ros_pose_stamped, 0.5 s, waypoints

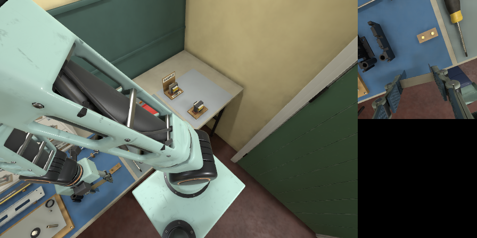R 238 260 120, 1 1 -100, -12 -99 -1, 59. Base. Camera -30 89 744, 39 -35 -85, -67 -74 0
pose: {position: {x: 0.2378, y: 0.2597, z: 0.1203}, orientation: {x: -0.998, y: 0.059, z: -0.002, w: 0.003}}
gripper: {position: 0.0585}
base: {forward: 0.0000, left: 0.0000, turn_left: 0.000}

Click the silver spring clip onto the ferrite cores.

pose: {position: {x: 0.3094, y: 0.1019, z: 0.1797}, orientation: {x: -0.999, y: 0.042, z: 0.000, w: -0.003}}
gripper: {position: 0.0477}
base: {forward: 0.0000, left: 0.0001, turn_left: 0.000}
